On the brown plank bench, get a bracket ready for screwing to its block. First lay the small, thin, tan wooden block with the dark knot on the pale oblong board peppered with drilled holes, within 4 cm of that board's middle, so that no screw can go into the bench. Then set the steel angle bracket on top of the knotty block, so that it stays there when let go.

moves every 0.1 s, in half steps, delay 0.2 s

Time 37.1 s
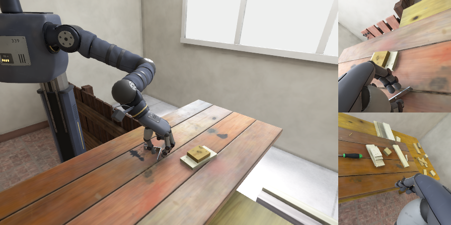C527 R354544336500600500502500400096t515488623i521606624m504606625r487607622l472604602e278516384 L497605376500600500401500516019t515470624i524436625m506436625r490460566l479461559e480559461

Lt500493498i500504499m500503499r500500499l500500499
L500500500t499507502i501497501m500498501r500500502l500500501
hold
L500502500i500497501r500500501
L500504500t500498501i500504500m500503501
L500504500t500496500i500505500m500504500
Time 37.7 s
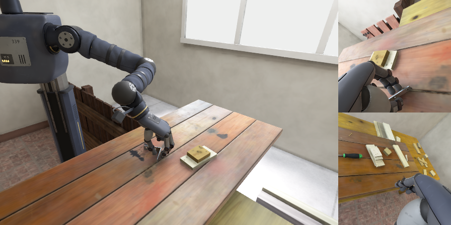C527 R354543336500600500502500400096t515488623i521606624m504606625r487607622l472604602e278516384 L497605376500600500401500517016t515468624i524437625m506437625r490460566l479461559e480558461

Lt500495500i500506500m500505500
Lt500495500i500505500m500506500
Li500506500
Lt500496500i500506500m500505500
Lt500496500i500505500m500505500
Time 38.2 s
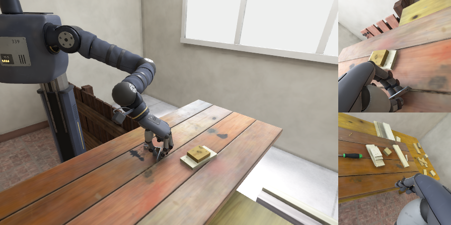C527 R354544336500600500502500400096t515488623i521606624m504606625r487607622l472604602e278516384 L497606376500600500401500517004t515463624i524444626m506444626r490460566l479461559e480559461

Lt500498500i499502500m500502500
Lt501494498i499504498m500502498r500500499
Lt501489496i498506497m499504497r500500497l500500498
Lt502484494i499506497m499506496l501500497
L500498500i499503498r500500497
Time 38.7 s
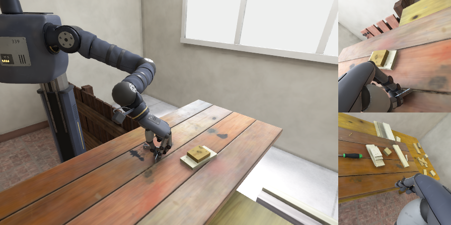C527 R354544336500600500502500400096t515488623i521606624m504606625r487607622l472604602e278516384 L497606376500600500401500517000t515462625i523450626m506447625r490460565l479461559e480559461

L500486502t503483494i499504498m500508497r500500497l501499498
L500472502500502500500t503484494r500500497l500500498
L504456501500510500500r500500497l500500498
L514446500500520500500r500500497l500500498
L531442498500528500500
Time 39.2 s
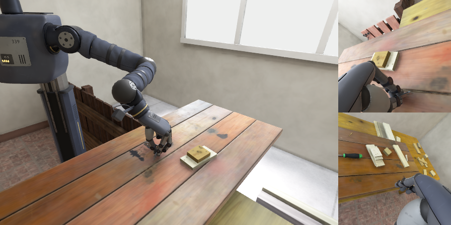C527 R354544336500600500502500400096t515488623i521606624m504606625r487607622l472604602e278516384 L497602376500600500402500518000t514461625i523451625m507448626r490460561l479460555e481555462

L549444494500534500500r500499498l500499498
L566462490500536500500
L574482487500536500500
L578496488500536500500t505483494i499503499r500499498l500499498
L578502488500536500500
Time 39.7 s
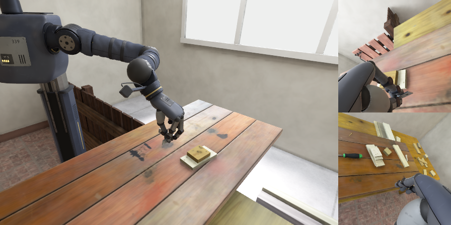C527 R354543336500600500502500400096t515488623i521606624m504606625r487607622l472604602e278516384 L510589374500600500411500546000t513461624i523452625m507448626r490459558l479459552e484547467

L568506488500536500500
L556510489498536500500i499504498m499508496r499498499
L537516491498530498500e499494490
L521518495498524498500e499500494
L508512497498514500500
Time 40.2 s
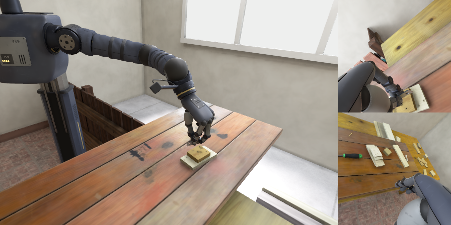C527 R354543336500600500502500400096t515488623i521606624m504606625r487607622l472604602e278516384 L529591371499600500432499574000t514461624i524451625m507448626r490457556l478458551e484544464

hold
L498500500
hold
hold
L504506501500490500500
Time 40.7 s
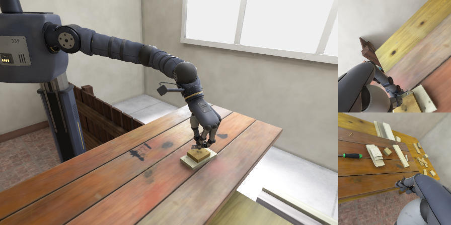C527 R354544336500600500502500400096t515488623i521606624m504606625r487607622l472604602e278516384 L530593371500600500439500579000t514461624i524451625m507448626r490457555l478458551e484545464

L508512499500480500500
L506516499500476500500
L502518500500476500500
L500520500
L500520500
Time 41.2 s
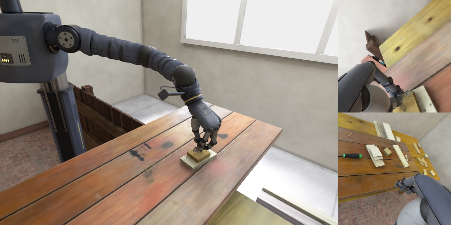C527 R354544336500600500502500400096t515488623i521606624m504606625r487607622l472604602e278516384 L532596371500600500428500569000t514461624i524451625m507448626r490457555l478458551e483547462

L502514500
L500510500t504487496i499502500m499506497
L500506500502498500500t501496499i500501500m500502499
Lt500501500i500499500m500499500
L500502500500500500500t499502500i500499500m500497500
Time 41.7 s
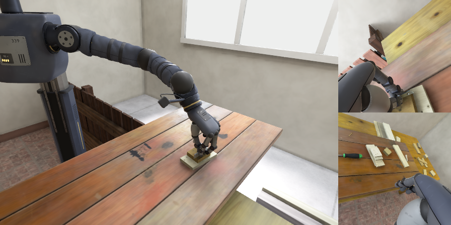C527 R354543336500600500502500400096t515488623i521606624m504606625r487607622l472604602e278516384 L532600371500600500426500567000t515461625i524449626m507448625r490457555l478458551e483549461

Lt500503500i500498500m500496500
Lt500503499i501492502m500495500
Lt501511499i501481500m500489500r500502504l500502504
Lt501511499i500480499m500490500l500501503
Lt501506500i500488498r500502507l501502506
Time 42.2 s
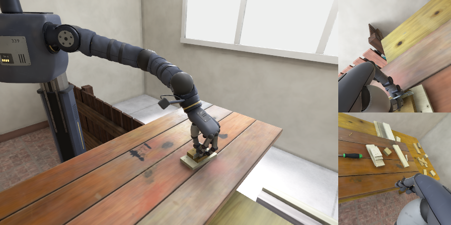C527 R354544336500600500502500400096t515488623i521606624m504606625r487607622l472604602e278516384 L532600371500600500425500566005t514466624i524448626m507443625r490457556l478458551e483549461

Li500497499m499497500r500500504l501500503
Lt500498500r500500502l500500503
Lr500500502l500500502
Lt500499500
Lr500500502
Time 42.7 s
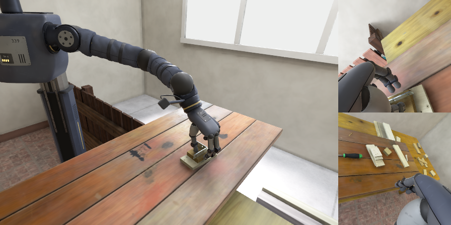C527 R354543336500600500502500400096t515488623i521606624m504606625r487607622l472604602e278516384 L532600371500600500425500566024t515473624i524434625m506434625r490459563l478460558e483549461

Lr500500502l500500501
L498496500
L498486502
L500472502r500501501
L500456500l501501501
L498442502
L491430507
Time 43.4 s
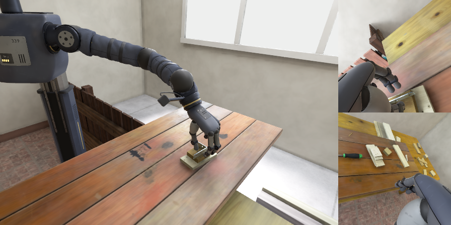C527 R354544336500600500502500400096t515488623i521606624m504606625r487607622l472604602e278516384 L532596371500600500425500566024t515473624i524434625m506434625r490460566l478460559e483546462

L480424512
L469424520e498520518
L460432531
L459450535
L462462533
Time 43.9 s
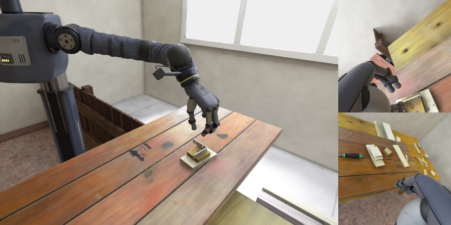C527 R354544336500600500502500400096t515488623i521606624m504606625r487607622l472604602e278516384 L526576374500600500425500566024t515473624i524434625m506434625r490460566l479461560e484546466

L466474526
L473482519
L485490510
hold
hold
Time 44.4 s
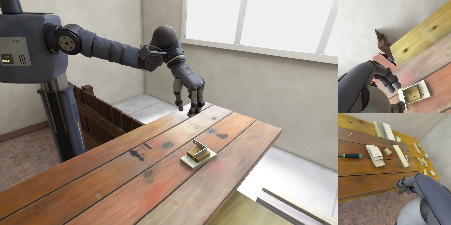C527 R354543336500600500502500400096t515488623i521606624m504606625r487607622l472604602e278516384 L518567381500600500425500566024t515473624i524434625m506434625r490460566l479461560e482552469

hold
L500500500
hold
hold
hold
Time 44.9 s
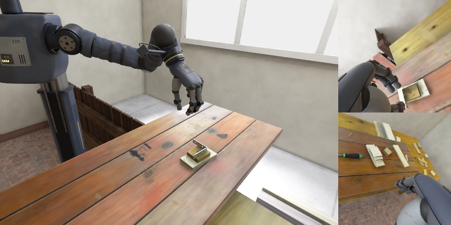C527 R354544336500600500502500400096t515488623i521606624m504606625r487607622l472604602e278516384 L518567381500600500425500566024t515473624i524434625m506434625r490460566l479461560e482552469

hold
hold
hold
hold
hold
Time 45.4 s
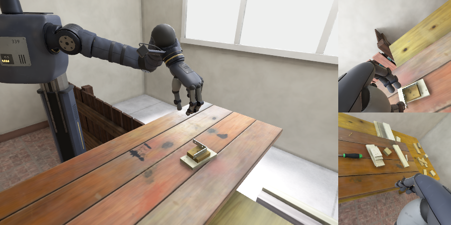C527 R354544336500600500502500400096t515488623i521606624m504606625r487607622l472604602e278516384 L518568381500600500425500566024t515473624i524434625m506434625r490460566l479461560e482552469

done
